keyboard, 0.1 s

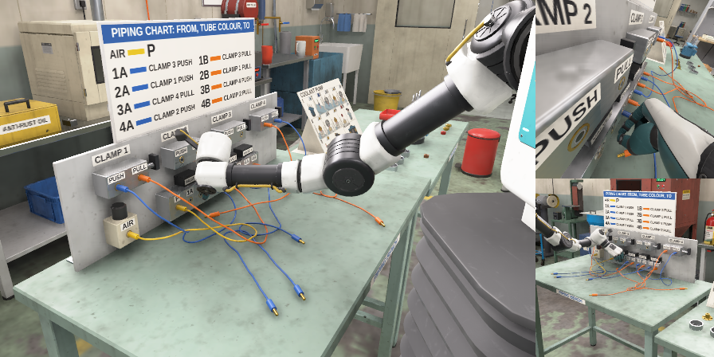R -162 468 1016, -39 90 18, 43 1 90, 0, tips 15 41 124, 17 52 125, 7 44 67, -10 40 59, -21 40 53. Base. Camera 528, 0 38 92, 100 -1 0

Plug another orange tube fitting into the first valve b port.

> d4 s3 q3 z12 thumb 0 -4 0 index 0 4 0 middle 0 0 1
